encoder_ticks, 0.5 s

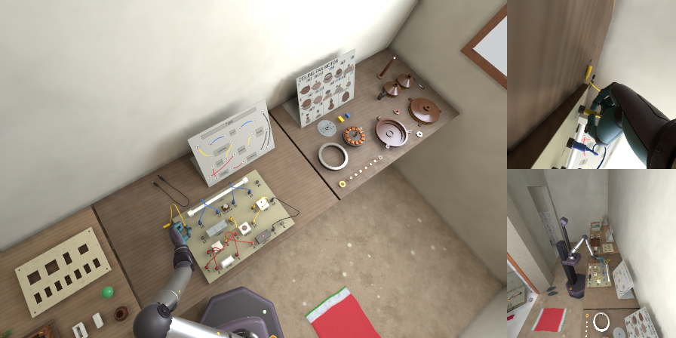R joints -47 54 -28 115 28 -47 -58, 598 101 43, 66 -61 -44, 69 73 2, 0, tips 17 36 105, 19 56 108, 7 45 63, -10 44 56, -22 42 50. Torso joints 642. Base. Camera 276 1 1323, 35 -21 -91, -31 -95 9
1510,2666,1732,3361,2369,1515,1383,0,17,36,105,19,56,108,7,45,63,-10,44,56,-22,42,50,642,0,0,2048

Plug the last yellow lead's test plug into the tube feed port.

1510,2662,1729,3364,2369,1522,1380,0,17,33,106,19,58,108,7,45,63,-10,43,56,-22,42,50,642,0,0,2048
